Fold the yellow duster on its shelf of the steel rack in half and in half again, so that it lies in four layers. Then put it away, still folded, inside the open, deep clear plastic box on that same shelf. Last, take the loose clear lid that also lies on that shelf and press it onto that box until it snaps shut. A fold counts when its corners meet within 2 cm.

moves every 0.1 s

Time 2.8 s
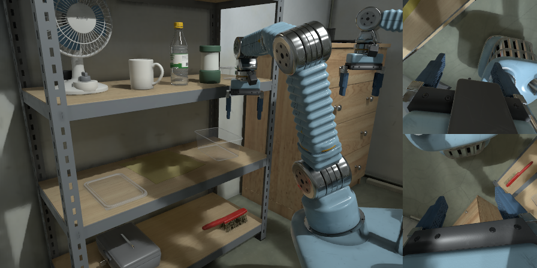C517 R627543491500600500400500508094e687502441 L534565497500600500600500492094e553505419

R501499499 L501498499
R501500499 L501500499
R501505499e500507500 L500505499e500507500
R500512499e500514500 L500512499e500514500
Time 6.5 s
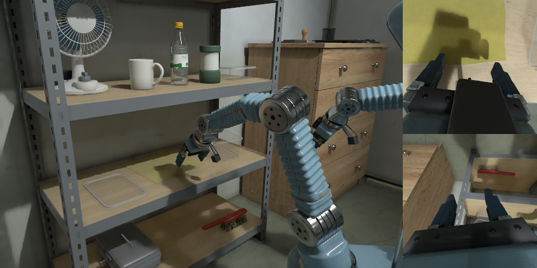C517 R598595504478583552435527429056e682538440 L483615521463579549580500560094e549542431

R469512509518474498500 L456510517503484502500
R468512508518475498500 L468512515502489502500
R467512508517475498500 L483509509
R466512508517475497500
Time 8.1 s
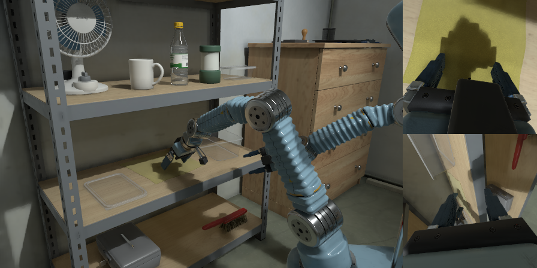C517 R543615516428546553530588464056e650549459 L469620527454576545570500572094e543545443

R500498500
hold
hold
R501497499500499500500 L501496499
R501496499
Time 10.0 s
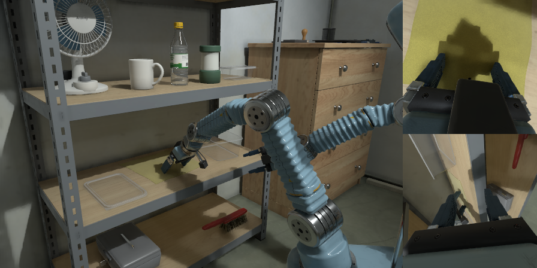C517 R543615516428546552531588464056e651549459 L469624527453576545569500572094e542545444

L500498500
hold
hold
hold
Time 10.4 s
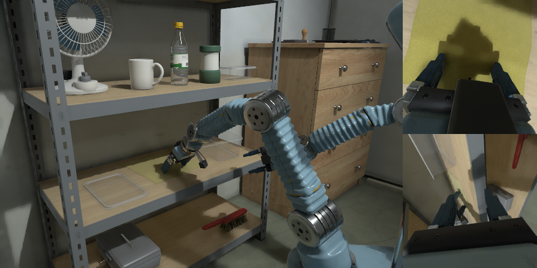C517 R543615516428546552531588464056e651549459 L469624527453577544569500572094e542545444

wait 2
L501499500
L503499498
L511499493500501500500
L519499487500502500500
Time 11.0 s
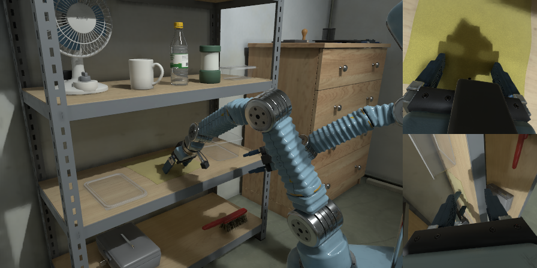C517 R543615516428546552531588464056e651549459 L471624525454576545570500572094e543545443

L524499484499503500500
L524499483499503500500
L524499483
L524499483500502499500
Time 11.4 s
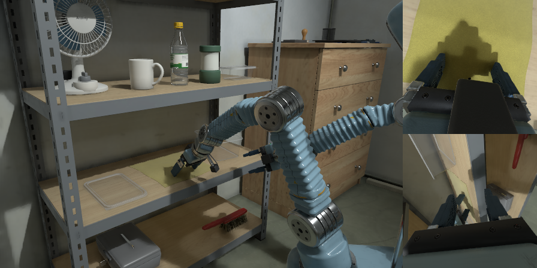C517 R543615516428546552531588464056e651549459 L481624519455576546572500570094e548542434

L524499484500503499500
L524499484500503500500
L524499483499503500500
L524499483
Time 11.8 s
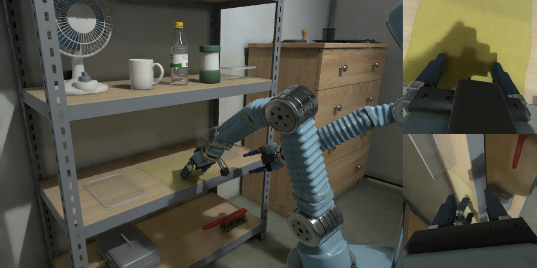C517 R543615516428546552531588464056e651549459 L490624512457577548575500566094e553541425

L524499484500503500500
L522498485500503500490
L514489488499504502490
L503480491498506504490
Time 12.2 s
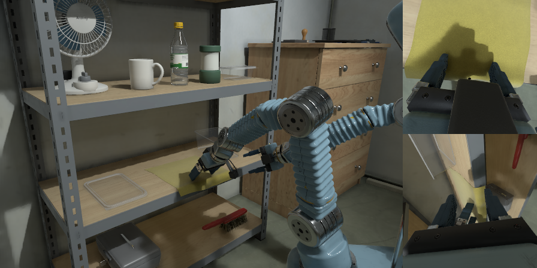C517 R543615516428546552531588464056e651549459 L498621506458576549578502563084e559540417

L495479489496511508472
L491484485495516513500
L490489481494519516500
L490491480494520517500
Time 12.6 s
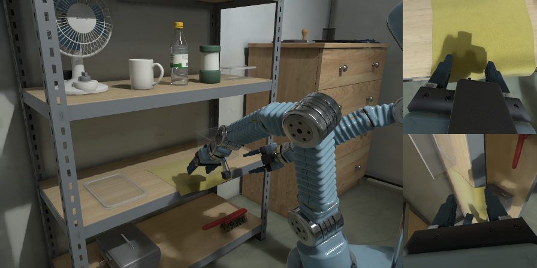C517 R543615516428546552531588464056e651549459 L494616500456572554588521542060e559543407

L490493480494521517500
L490494480494521518500
L491497480494521519500
R498500499 L491498481494520520500
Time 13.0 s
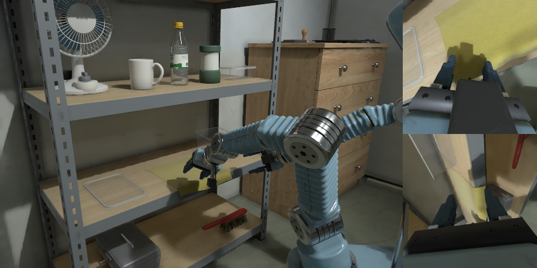C517 R543615516428546552531588464056e651549459 L490615492456565562587547513056e557549394

R486506498501500501500 L492500482495520520500
R472514497502500501500 L494502483495520521500
R464518497502500502500 L495506484496519521500
R465517497502500502500 L496507484497519522500
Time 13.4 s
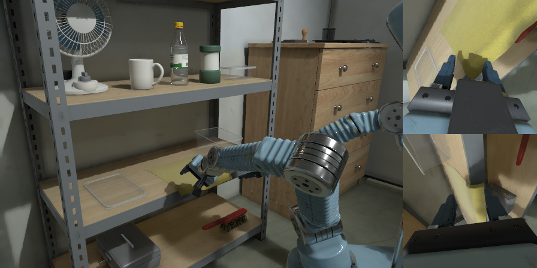C517 R532621515427544553529589466056e642555462 L487617486456556570569571487056e554558381

R479510498 L497508485497518522500
R492503498 L498510486497518522500
L498510487498518522500
L498511487498517521500
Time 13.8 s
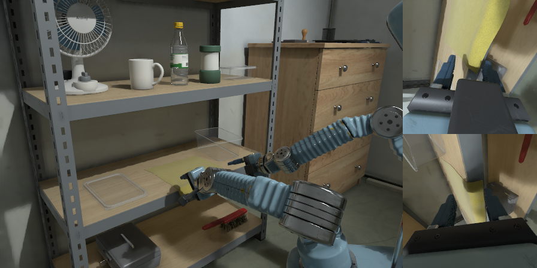C517 R528623515427543553529590466056e638558463 L486621480460545580538587470056e549575367

L500507492499511513500
L501501497499504505500
hold
hold
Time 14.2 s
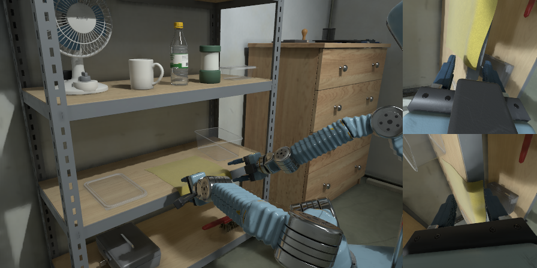C517 R528623515427543553529590467056e638558463 L486623478462543582529590466056e546588361

L500499500500500500500
hold
hold
R496508503503502503500 L495506503504502503500
R491516506506504505500 L490514507506503505500
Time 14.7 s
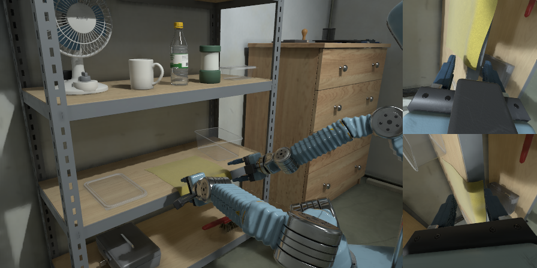C517 R527624515427541555527591468056e637560465 L485624479462541583527591468056e545588361

R487515510505503504500 L488513511505503503500e482502508
R487505513 L489505512e482499510
R492498509 L492499507e488501506
R499494501500500500484 L499495501500500501484e498502500
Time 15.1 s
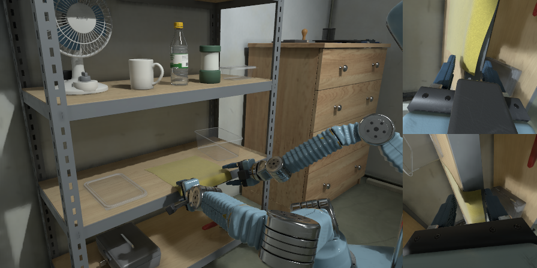C517 R522628520427536558523593471056e632566468 L481628483463536586524593471056e539589364

R503493496 L502494497e502505496
R505496495500500500467 L503497496500500500463e503506496
R504497495 L503498496e503505496
R504498496500500500474 L503498497500500500460e503505496
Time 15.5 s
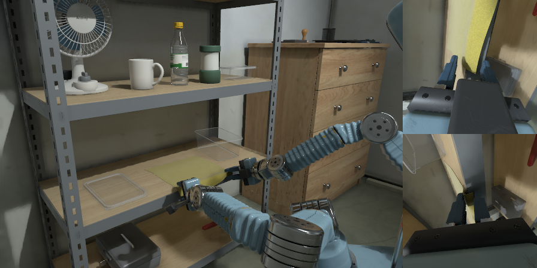C517 R524627518427536558523593471020e633564467 L481627482463536586523593471041e540591362

R503497497 L502496498500500500460e502504497
R502495498 L502495499e501504498
R501492499 L501492499e500504498
R501490499 L501491499e500505498
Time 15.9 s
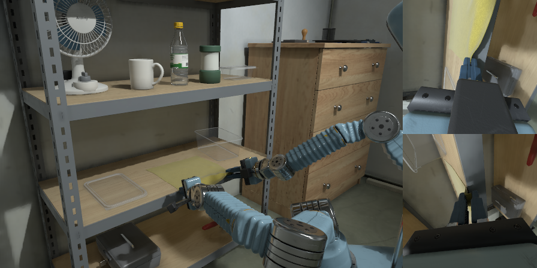C517 R524625517427537558523593471012e634563466 L482625481463536586523593471002e541592361

Le499504499
R500496500 L501496500e499502500
L500498500e499501500
Le499501500
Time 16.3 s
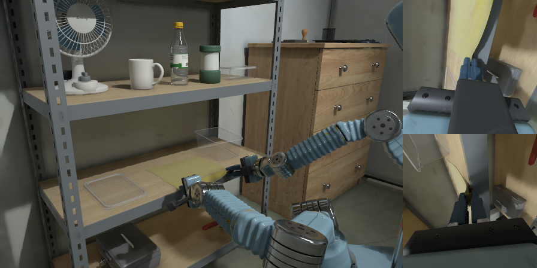C517 R524624517427537558523593471012e634562466 L482624481463536586523593471002e541593361

Le499501500
Le500500500
Le500500500
hold
hold
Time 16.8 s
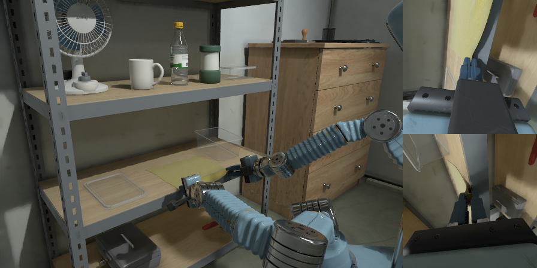C517 R524624517427537558523593471012e635562466 L482624481463536586523593471002e541593361

R501494499504500503512
R502490499507499506500
R503490498509499508500
R503492496509500508500
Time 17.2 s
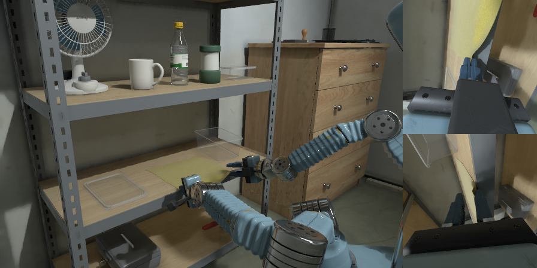C517 R525621516424525560516597480024e636563468 L482624481463536586524593471002e541593361

R504493495509500507500
R504493496508500507500
R502495497505500505500
hold
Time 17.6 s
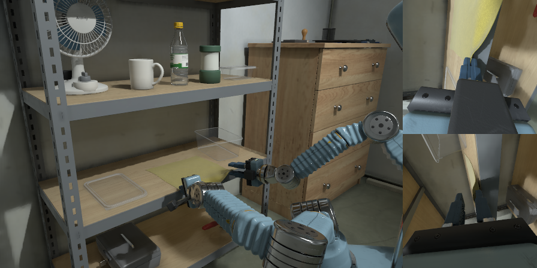C517 R526619515423514562508599489024e636565470 L482624481463536586524593471002e541593361

R501498500
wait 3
R499501501499500499500
R499503502498500498476
R499503501498500498500
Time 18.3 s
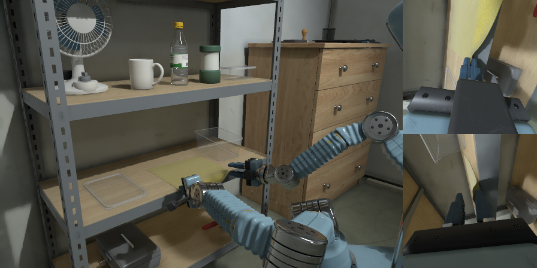C517 R526620515423515562510599488022e636565471 L482624481463536586524593471002e541593361

R500502500
R500501499
R501501500
hold
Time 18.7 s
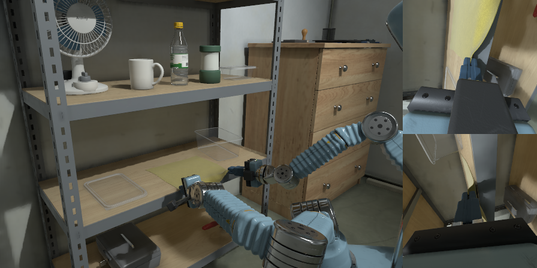C517 R526621515423517562511599487002e636565471 L482624481463536586524593471002e541593361

hold
hold
hold
R505488495496500496500 L505486495498499499500
R509477489492500493500 L510474489496499497500
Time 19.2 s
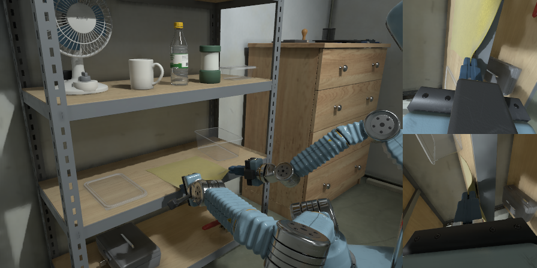C517 R527619514424521561514598483002e637564470 L483621480463538585525592470002e542593361

R512470486490500491500 L513467486495500497500
R511472486489500491500 L513469487495500496500
R511472487489500491500 L512469487495500496500
R511473487490500492500 L512470488496500496500
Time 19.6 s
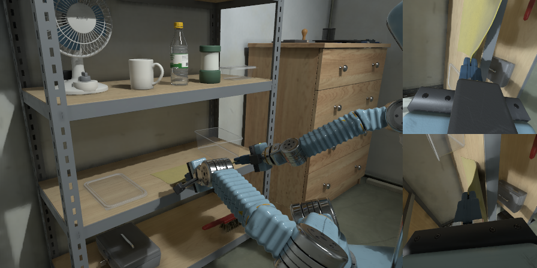C517 R531608509428539557526592469002e644552458 L488609475465546581530588463002e547594358

R510473487491500493500 L511471489496500497500
R510474488491500493500e513489490 L510473489496500497500
R508479489492500494500e514495504 L508478491497500497500
R506490494495500496500 L505487495
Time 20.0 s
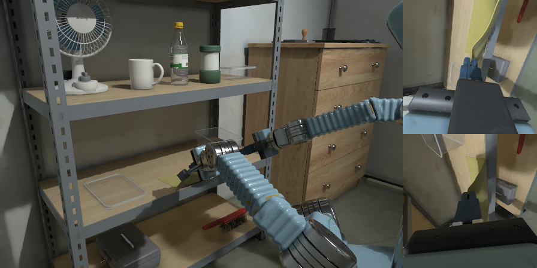C517 R535599504431551552533585460002e649547452 L492599470466551579534585460002e549592357

L502495499499500500500
hold
hold
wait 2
R501500500
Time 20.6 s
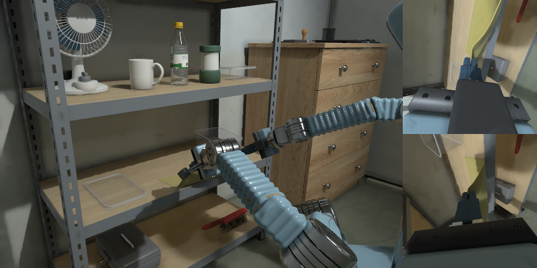C517 R535599504432552551534585459002e649547453 L492599470466551579533585459002e549591358

L500499500
hold
hold
R502494497500499500500 L502493498500499500500
R502490498499498500500 L502489498499499499500
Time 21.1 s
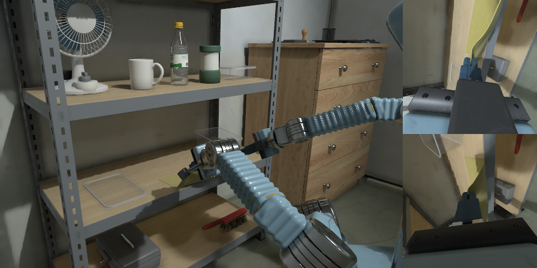C517 R535599504431552551534585459002e650547453 L492598470466551579534585459002e550591358

R492495511498498499500 L494495508496499496500
R479505525497499498500 L482506521492500493500
R472513533497500497500 L476513528490500492500
R472513532497500498500 L476513527490499492500
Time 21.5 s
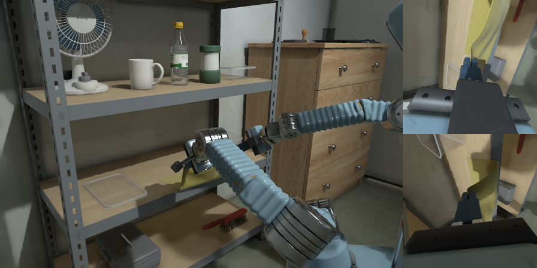C517 R528600512432556548537582457002e644554462 L486600477471561573540578452002e542582366

R475516530497500498500 L478515526491499493500
R477519527498500499500 L479518525492500493500
R479521524498500499500 L481521523492500493500
R481521522498500499500 L482522521493499494500
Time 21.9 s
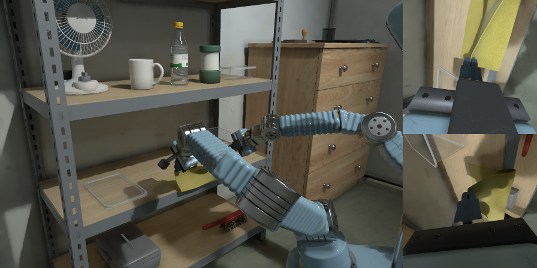C517 R518608523434559546539579454002e633568471 L477608487478573565548566443002e530574380

R482523522498500499500 L482522521493499495500e475495532
R483521519499500499500 L483521518493500495500e477498530
R490513512 L490513512e485499520
R497504504
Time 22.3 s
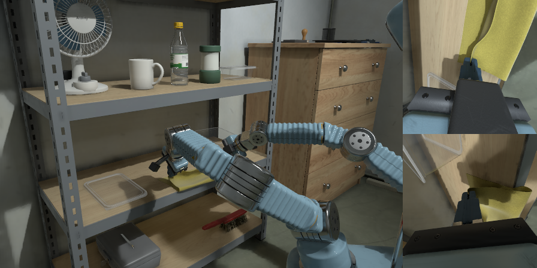C517 R512617531435562544541577452002e625581475 L471617495483579558553557437002e522573392

L500498499
hold
hold
hold
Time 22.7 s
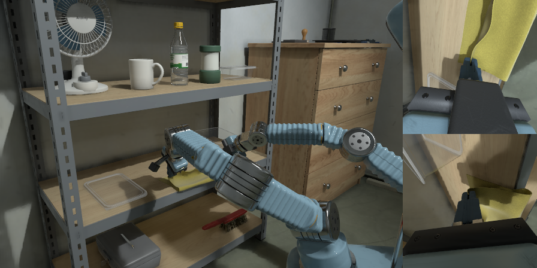C517 R512617531435561544541578452002e625581475 L471617495483579558553558437002e522573392

hold
R500497499
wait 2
R501498499
hold
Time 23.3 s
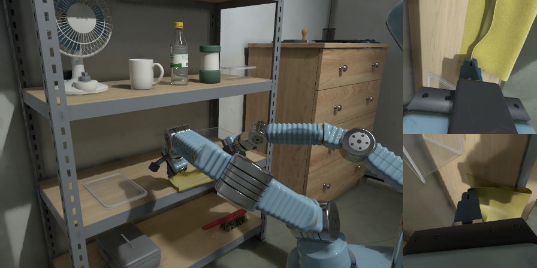C517 R512617531435561544541578452002e624581475 L471617495483579558553558437002e522573392

R501498499
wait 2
R496501504500501500500 L495501505498500498500
R492504509500502500500 L490505510496501497500
R491510510499502499500 L489509512496501497500
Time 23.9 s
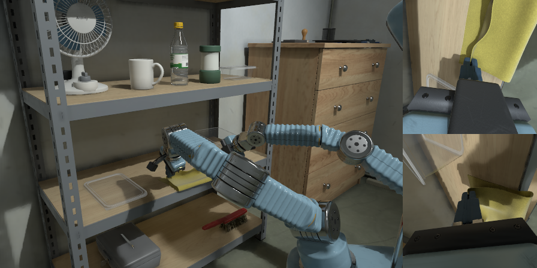C517 R510618533436562545540577451002e622585475 L468618497485581556554555436002e519573396

R494510508499501499520 L492509509498500499524
R497505504500500500500 L496505505
R498499501502500501500
R500495500502500502500 L500496500
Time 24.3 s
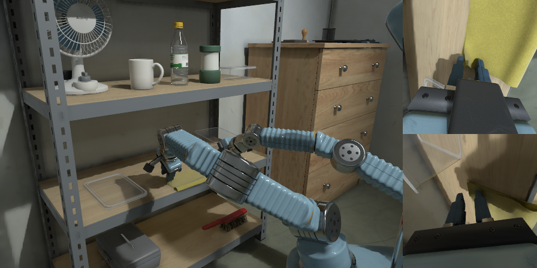C517 R508621535436562545540577451022e618590474 L466621500486583555554553434026e517573399

R499496501502500502500 L498496501500500500500
R496496506504500503500 L494497507
R492497510506500504500 L489499513
R490497513506500505500 L487499516
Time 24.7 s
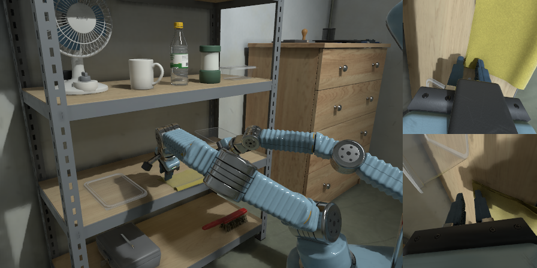C517 R506620537434557548537581455022e617592474 L464621503486583555554552434026e514574403

R490495511506500505500 L488496516501499501540
R499484503507500505500 L495486509505496502540
R512472494507500505500 L503476501509492504540
R529471487506499503500 L509476495510486502540
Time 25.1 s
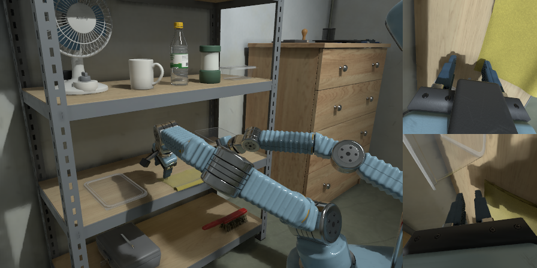C517 R505614539430548553531587463022e619587474 L461616507481579559556558441060e515572404

R540482482503499499500 L513484496510481498534
R547489480502498497500 L514490497509478494500
R549491479501498496500 L515492497509476493500
R551493479501499496500 L516493497508477491500
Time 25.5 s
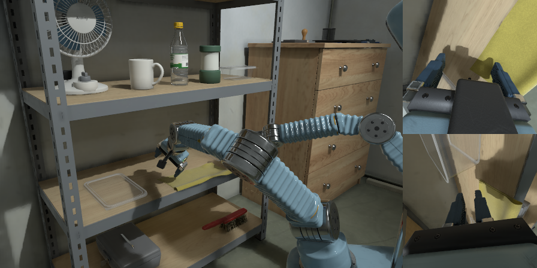C517 R523609532430547553534588467022e635563467 L466612505467572561574560469094e527560402

R550493480501499495540e535464477 L518495498507479490500
R550494484501500496540e533470478 L518496500507483488500
R549496490501501497540e529475476 L519497503506487488500
R538498495501501498540e518483479 L515498503504492489500
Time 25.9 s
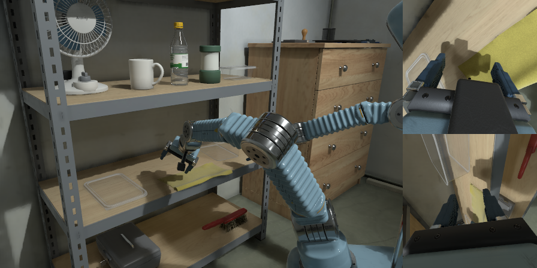C517 R544606526432549554538587469058e648549456 L474611506464572559587548495094e536553404

R526500499500501499537e507490483 L511498503502497492500
R518502501500502499500e497494481 L509498503501500493500
R517506501500502498500e482498468 L508498503501500494500
R518501502500502499500e476500459 L508498503502500494500
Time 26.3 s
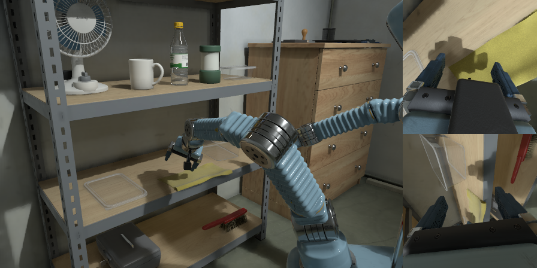C517 R553608526434551555539586467094e648546446 L478611507470575559592539498094e535554404

R518495502501502501500e485500468 L509499503502501494500
R529496505501503501500e498497479 L514499507502504489500
R543500510501504501500e506495484 L521500513502508482500
R551501511501505501500 L525501515503511479500
